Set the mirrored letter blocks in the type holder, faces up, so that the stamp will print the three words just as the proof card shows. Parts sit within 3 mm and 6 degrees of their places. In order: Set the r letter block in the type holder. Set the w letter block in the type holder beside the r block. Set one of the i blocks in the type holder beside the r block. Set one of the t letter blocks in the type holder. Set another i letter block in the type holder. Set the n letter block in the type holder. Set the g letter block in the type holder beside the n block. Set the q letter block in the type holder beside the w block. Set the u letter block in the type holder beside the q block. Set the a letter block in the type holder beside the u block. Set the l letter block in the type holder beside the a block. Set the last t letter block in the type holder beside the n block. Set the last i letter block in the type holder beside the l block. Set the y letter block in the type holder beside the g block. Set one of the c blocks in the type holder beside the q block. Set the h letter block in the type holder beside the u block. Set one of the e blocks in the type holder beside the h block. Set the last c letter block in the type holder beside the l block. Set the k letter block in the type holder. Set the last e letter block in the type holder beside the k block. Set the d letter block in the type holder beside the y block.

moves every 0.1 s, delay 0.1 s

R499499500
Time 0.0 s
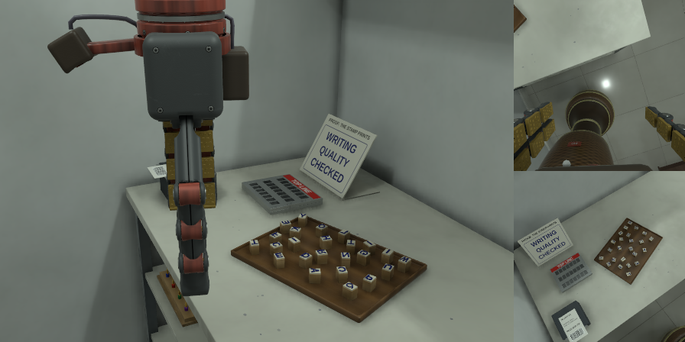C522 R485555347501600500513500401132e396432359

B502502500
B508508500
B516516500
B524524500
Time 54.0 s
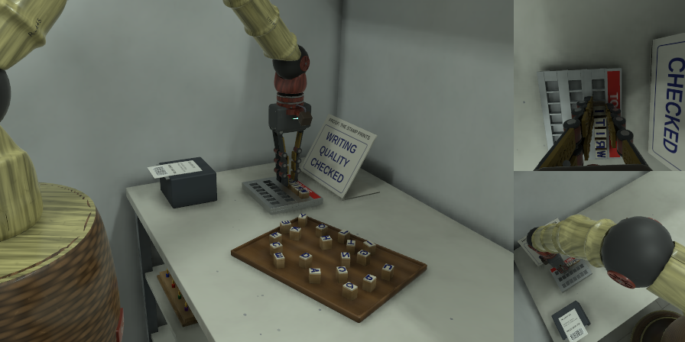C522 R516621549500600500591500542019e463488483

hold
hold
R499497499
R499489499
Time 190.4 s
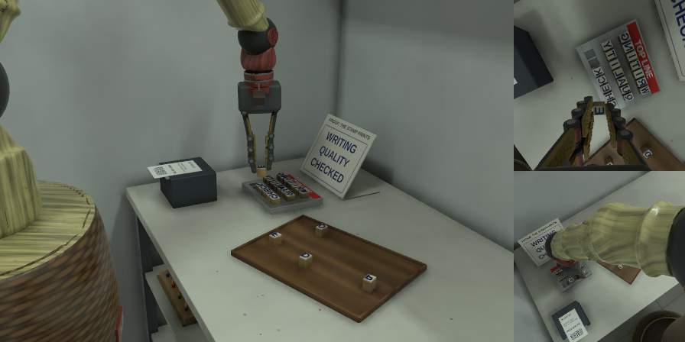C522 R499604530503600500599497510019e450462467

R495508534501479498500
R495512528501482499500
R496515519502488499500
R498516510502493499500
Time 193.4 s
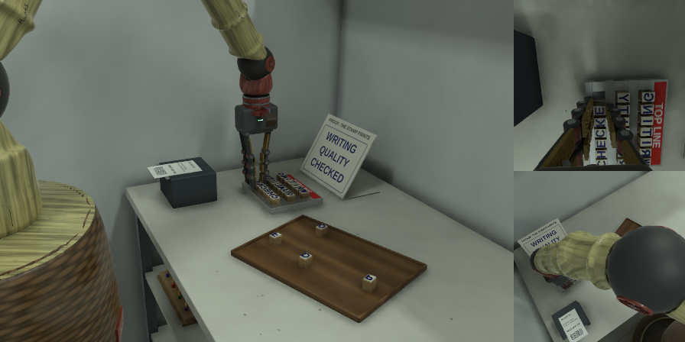C522 R496620546501600500591499542019e453479482

R499498499500500500515
R499498499500500500505
hold
hold
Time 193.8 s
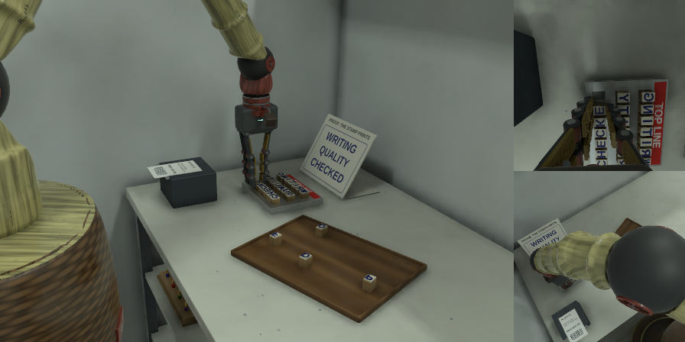C522 R496620546501600500591500542020e453479482

hold
hold
hold
hold
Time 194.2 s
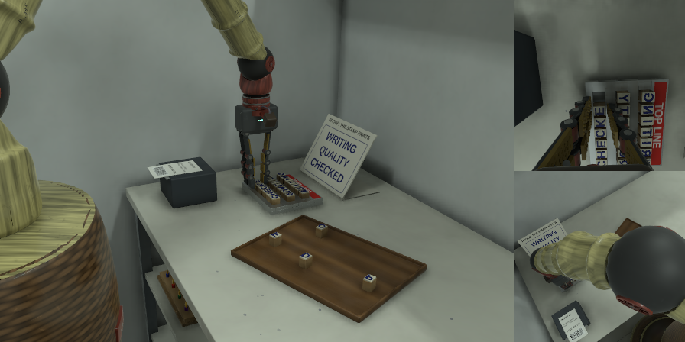C522 R496621546500600500591500542024e453479482

R499496499
R499489499
R500480497500500500504
R502470488500499500500
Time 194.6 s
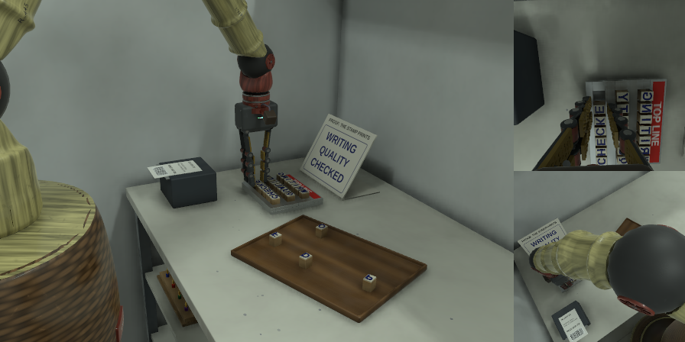C522 R496618546501600500591499542024e453478482

R505465476500497500500
R509470462500496500500
R512480452500495500500
R513489448499494500500
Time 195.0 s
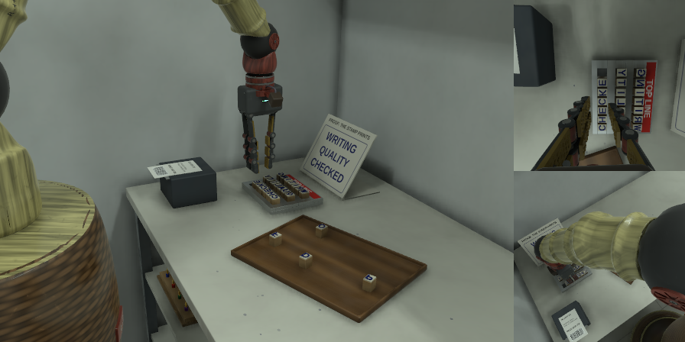C522 R499606535501600501589499546028e451468473

R514493447499494500500
R514496447499494500500
R513498446499494500500
R513498446499494500500
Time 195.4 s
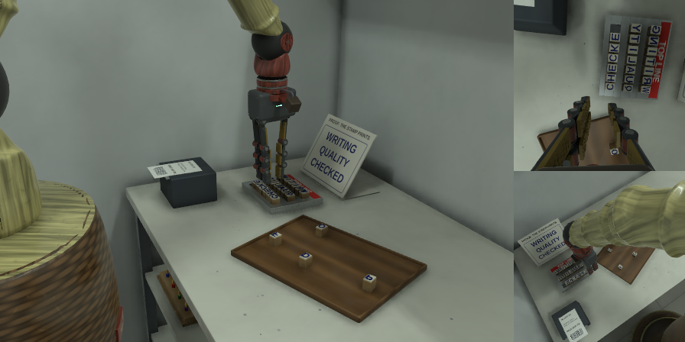C522 R506604513501600501584499554028e453461461

R513498446499494500500
R513499447500494500500
R513499448500495500500
R513501451499495500500
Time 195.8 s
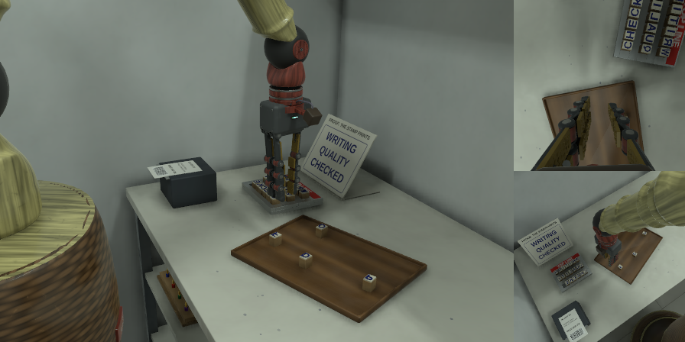C522 R512604490501600501579499561028e456456449

R512503453499495500500
R511506457499495500500
R509508460499495500500
R508512466499496499500
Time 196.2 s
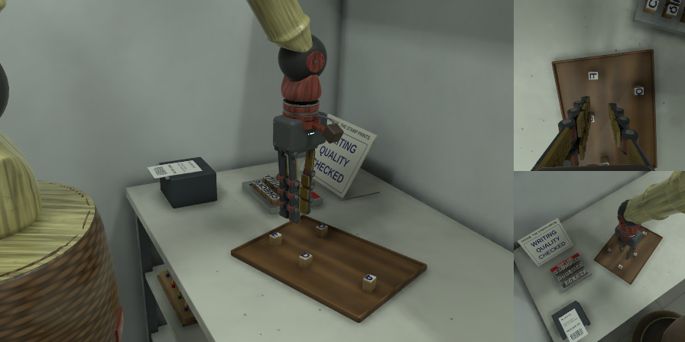C522 R517607471500600501574499567028e459455440

R507515472499497499500
R504518481
R502518489
R501515495
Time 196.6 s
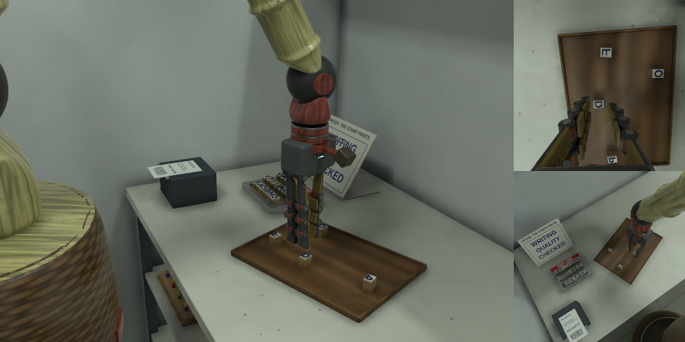C522 R520614461500600500572500570028e464458436

R500510498
R499504499500499500500
hold
hold
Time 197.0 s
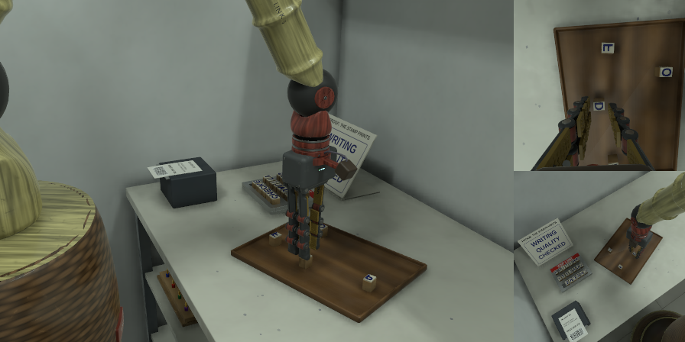C522 R520618461500600500571500570028e467462437

hold
R499502499
R499506499
R499509499
R499508499500500500481
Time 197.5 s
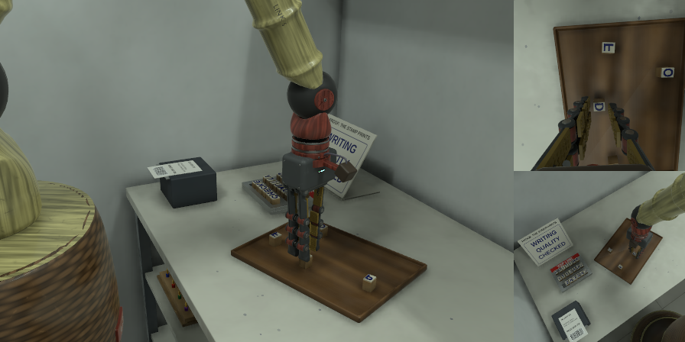C522 R520619461500600500571500570028e468462437

R499504499
hold
hold
hold
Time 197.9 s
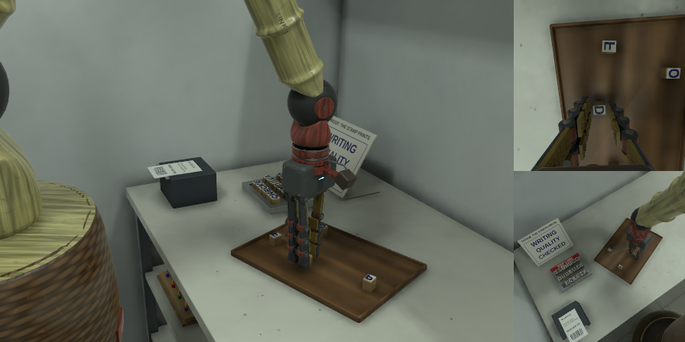C522 R520622461500600500571500570026e469464438

hold
hold
hold
R499497499
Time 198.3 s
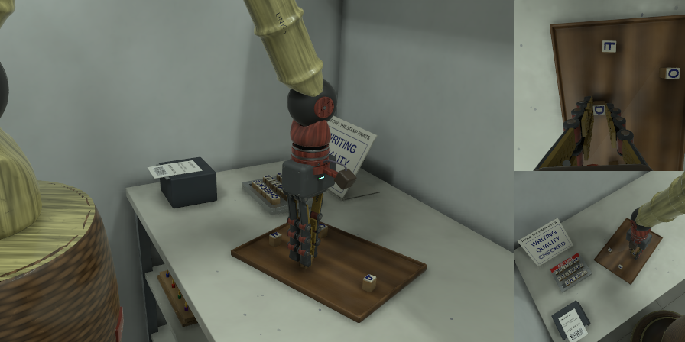C522 R520622461500600500571500570019e469464438

R499489499
R499479501500501499500
R497467507500508500500
R493462514500517500500
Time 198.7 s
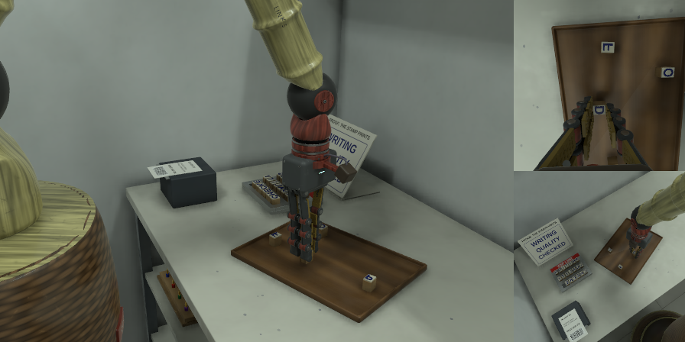C522 R520618461501600500572499570019e467461437

R492466525500529500500
R490476533500537500500
R490486536500541501500
R490492536501542501500
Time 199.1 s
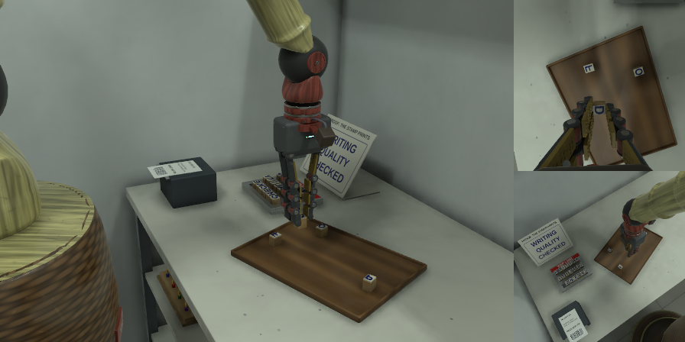C522 R517605471502600500593499538019e459454439

R489495536501542500500
R488496535501542500500
R488497536501542500500
R489498536501542500500
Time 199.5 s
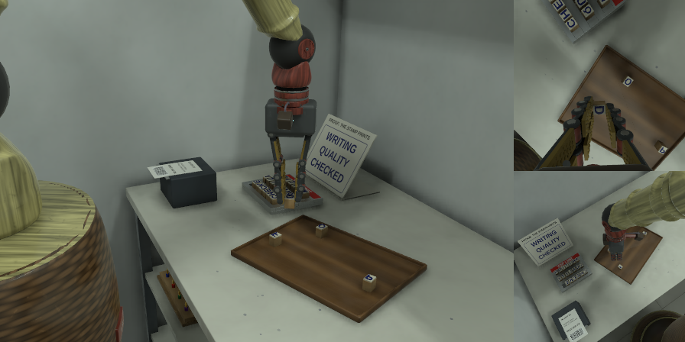C522 R513603487501600499598499478019e456455446

R489499536501542500500
R489499536501542500500
R489498536500542499500
R489498536500541499500
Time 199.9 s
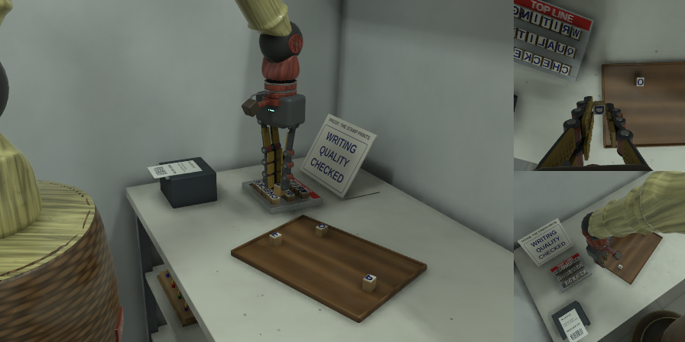C522 R508603502501600499567499426019e454457454

R488499536500541499500
R489499536500542500500
R489498536500542500500
R489498536500542500500
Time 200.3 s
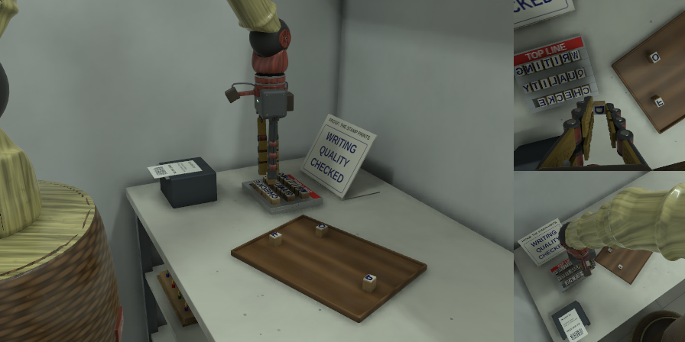C522 R504603518501600498513498401019e452461463

R489499536500542500500
R489500536500542500500
R489503535500542500500
R490505534500541500500
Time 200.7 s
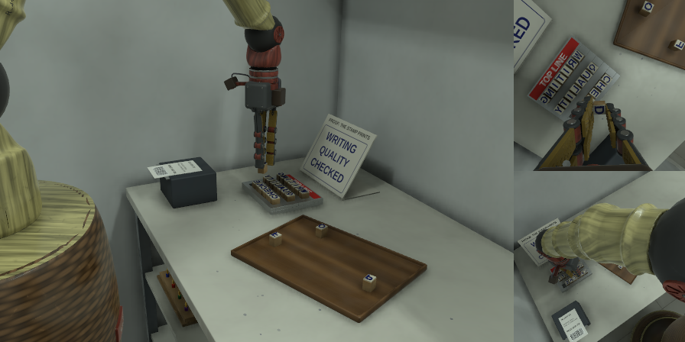C522 R499603534499600497453497412019e451466472

R491508531500536500500
R492511526500531500500
R494514517501522500500
R496516510501513500500
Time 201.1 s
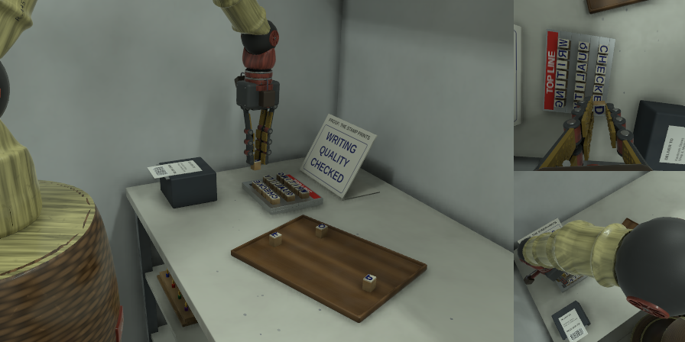C522 R496607548497600496415495448019e451474480

R498514503501506500500
R499511500
hold
R499500499
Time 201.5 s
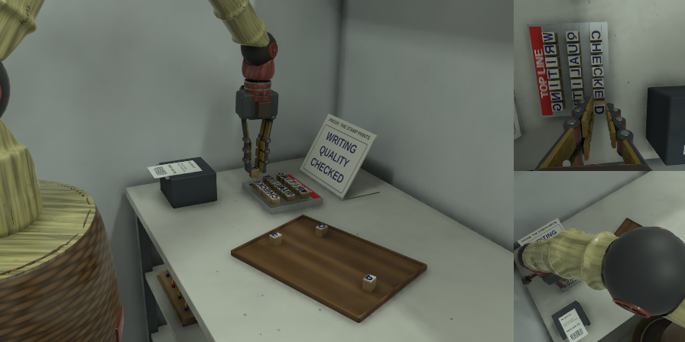C522 R495614551496600498409495459019e453479483

hold
hold
hold
R499501499
R499503499
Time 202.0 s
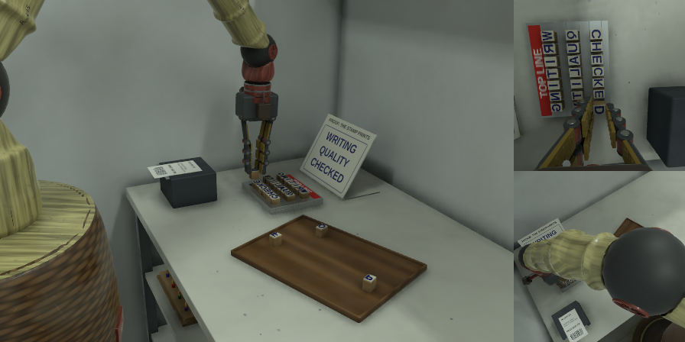C522 R495615551496600498409496459019e453479483

R499504499
R499503499
R499503499
R499503499
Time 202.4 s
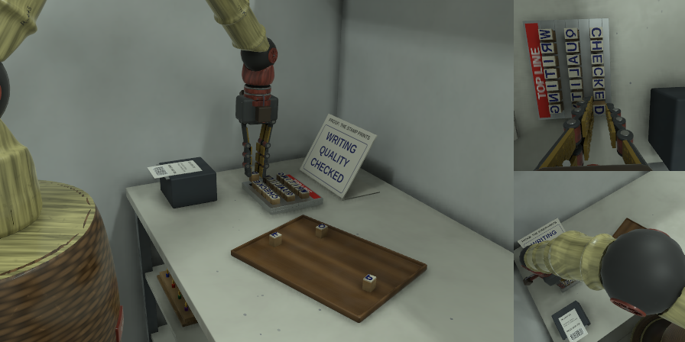C522 R495617551496600498409495459019e453480484

R500503499
R499504498
R499503498501500499500
R499504498501500498500
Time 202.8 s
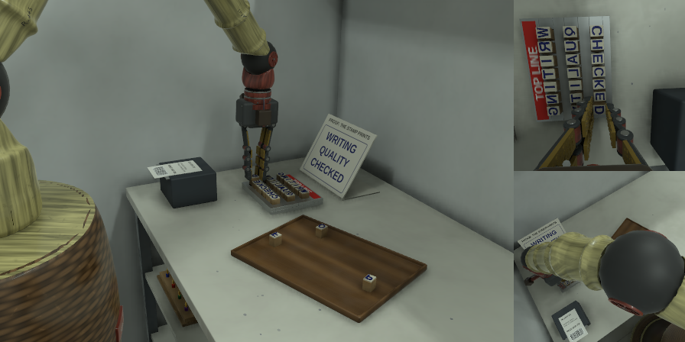C522 R495619551496600498409495459019e453482485

R498503499501500497500
R498501499502500496500
hold
hold
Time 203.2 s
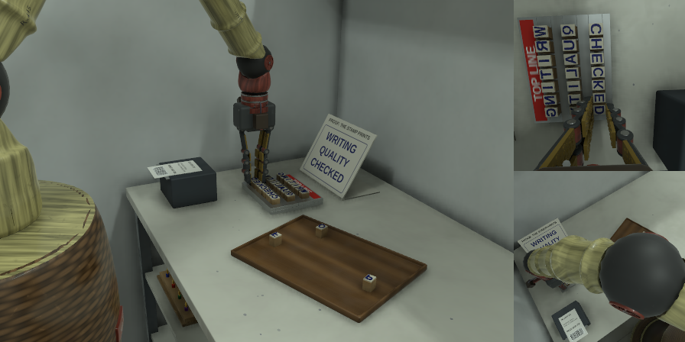C522 R495621551500600500409500459019e452481484

hold
hold
R499500498500500500515
R499500498500500500505
hold
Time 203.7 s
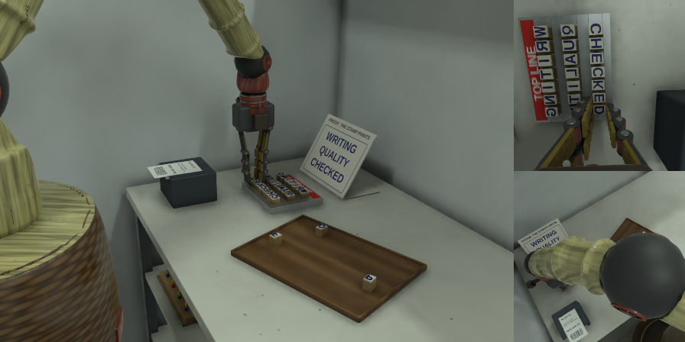C522 R495621551500600500409501459019e452481484

hold
hold
hold
R499495499
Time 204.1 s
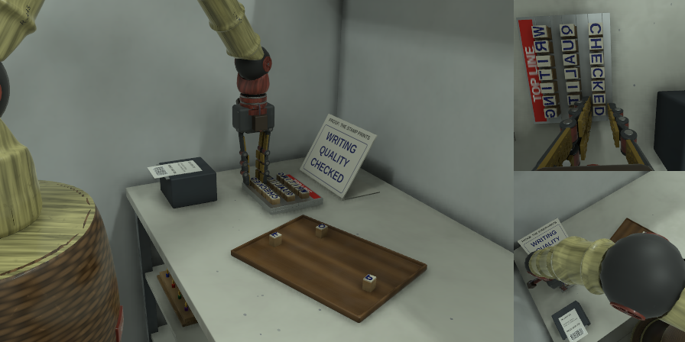C522 R495621551500600500409500459024e452481484

R499490499
R500482499500500500525
R500470499
R502459498500500500540
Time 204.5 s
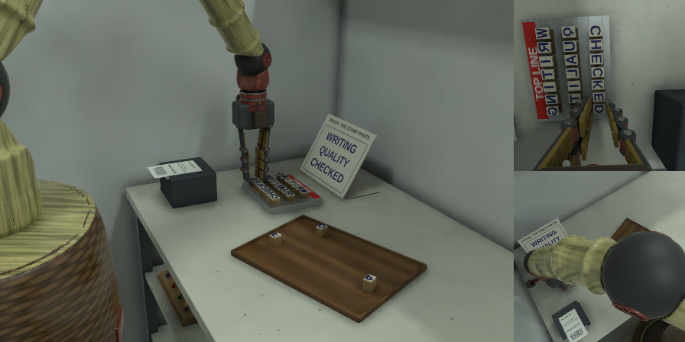C522 R495618550500600500409500459024e451479483

R507454493500500500540
R513454488500500500540
R522459483500500500540
R527465479499500500540
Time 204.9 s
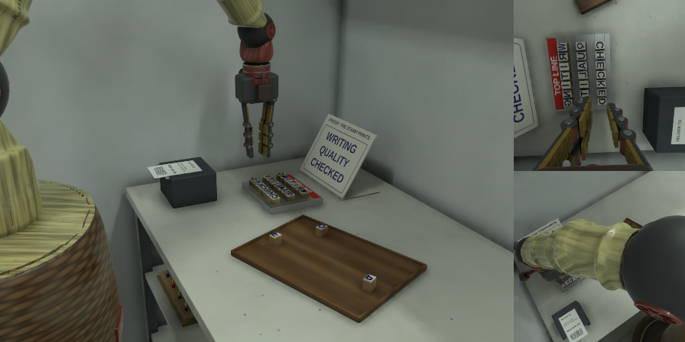C522 R498601548501600501409501459024e450469477

R529472477499500500540
R527475480500500500540
R519480484500500500540
R512486489499500500540
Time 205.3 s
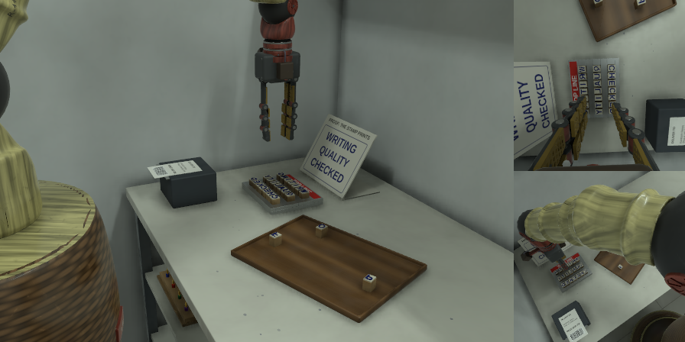C522 R510588540501600501409501459045e453463470

R505492494499500500540
R501497498500500500539
hold
R499498498
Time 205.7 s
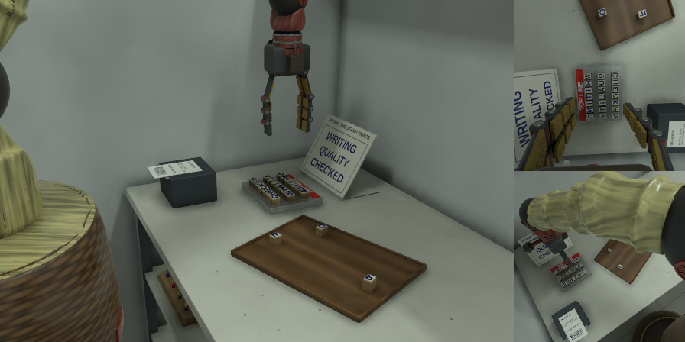C522 R513585537500600500409500459080e454462468

hold
hold
hold
R498498498
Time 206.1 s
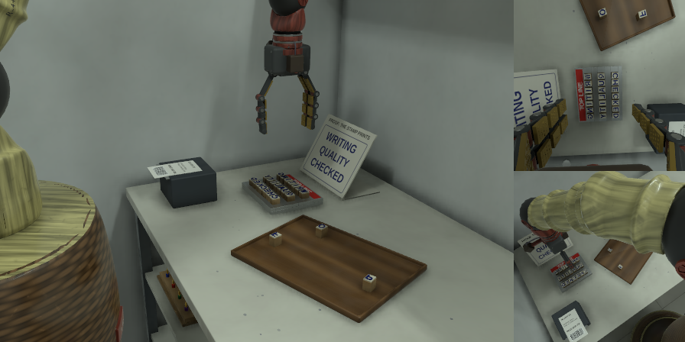C522 R513585537500600500409500459101e454462468

hold
hold
hold
hold
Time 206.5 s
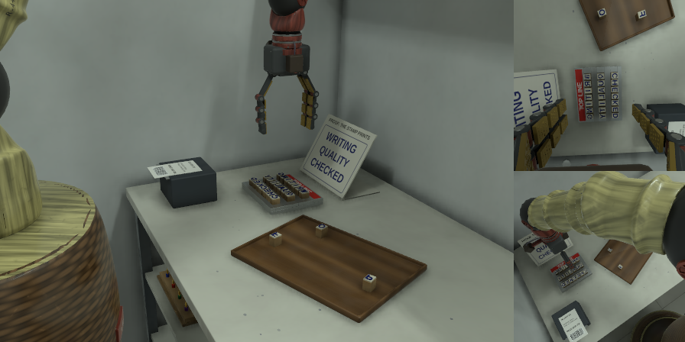C522 R513585537500600500409500459101e454462467

hold
hold
hold
hold
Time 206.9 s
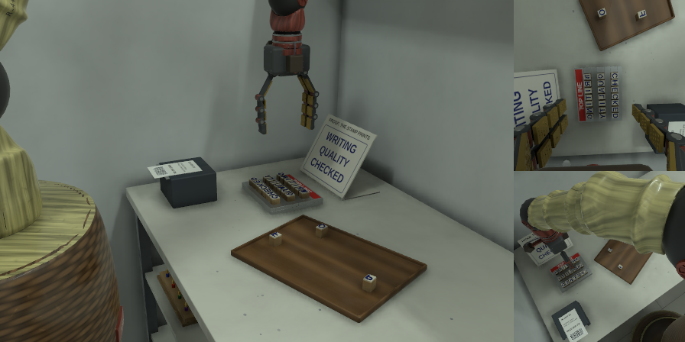C522 R513585537500600500409500459101e454462467

hold
